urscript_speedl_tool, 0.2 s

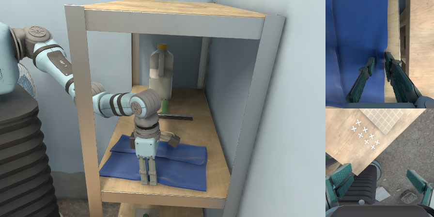R -387 402 176, 0 100 0, -73 0 -68, 120. L -15 476 544, 7 100 2, -15 3 -99, 26. Camera 647, 2 43 90, 100 -4 0

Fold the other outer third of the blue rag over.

speedl(in_tool([0.000, 0.000, 0.000, 0.00, 0.00, 0.00]), a=5) # right
rq_move(0) # right
speedl(in_tool([0.000, -0.020, 0.002, 0.01, 0.02, 0.00]), a=5) # left
rq_move(219) # left
